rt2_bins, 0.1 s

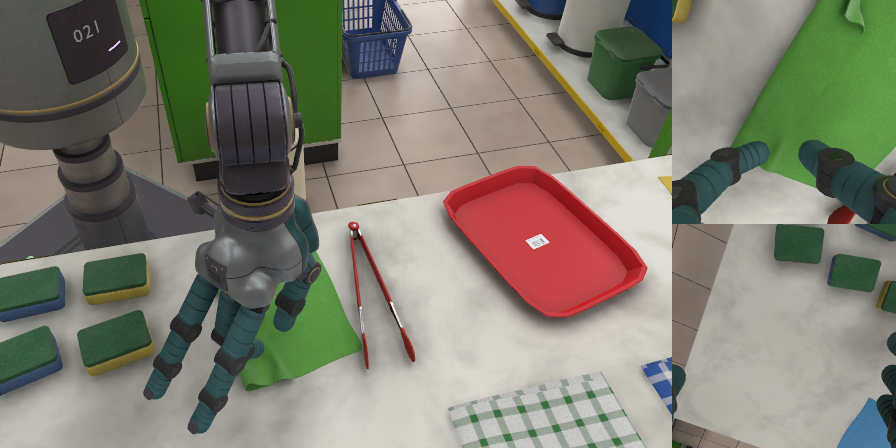R 523 -663 276, 0 0 -100, 34 94 0, 202, tips 0 -119 232, 37 116 235, 0 116 235, -37 116 235. L 758 -282 57, 0 -4 -100, 13 99 -4, 30, tips 0 30 232, 37 -165 206, 0 -28 235, -37 -158 212. Camera 1102 -657 797, -37 58 -72, 85 53 0

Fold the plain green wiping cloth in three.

0 128 128 128 128 128 128 0 128 128 128 128 128 128 128 128 128 128 128 128 127 130 128 129 128 108 217 128 128 128 128 128 128 128 128 128 128 128 128
